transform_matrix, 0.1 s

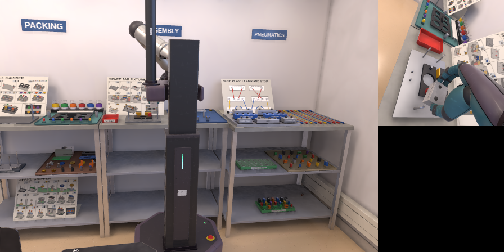R 440 125 135, 0 -1 -100, 34 94 0, 43, tips 15 18 124, 24 75 125, 6 76 125, -10 43 56, -22 42 51. Base. Camera -1489 186 472, 96 -15 -25, -15 -99 3
matrix: -0.939 0.345 0.004 0.440 0.345 0.939 -0.006 0.125 -0.006 -0.004 -1.000 0.135; gripper: 0.043; thumb: 0.015 0.018 0.124; index: 0.024 0.075 0.125; middle: 0.006 0.076 0.125; ring: -0.010 0.043 0.056; little: -0.022 0.042 0.051
base: 0.000 0.000 0.000

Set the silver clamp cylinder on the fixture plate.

matrix: -1.000 0.011 -0.005 0.402 0.011 1.000 0.001 0.188 0.005 0.001 -1.000 0.118; gripper: 0.028; thumb: 0.015 0.039 0.119; index: 0.023 0.064 0.123; middle: 0.006 0.065 0.122
